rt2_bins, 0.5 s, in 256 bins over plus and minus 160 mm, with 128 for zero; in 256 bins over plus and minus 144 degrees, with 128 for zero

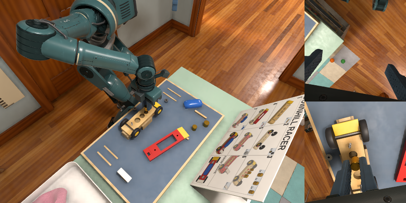R 308 -437 118, 0 0 -100, 86 -50 0, 16. L 352 -15 332, 0 0 -100, 0 100 0, 110. Base. Camera 420 -870 758, -12 58 -81, 98 20 0

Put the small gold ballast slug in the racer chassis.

0 126 131 114 128 128 128 230 128 128 128 128 128 128 0 128 128 128
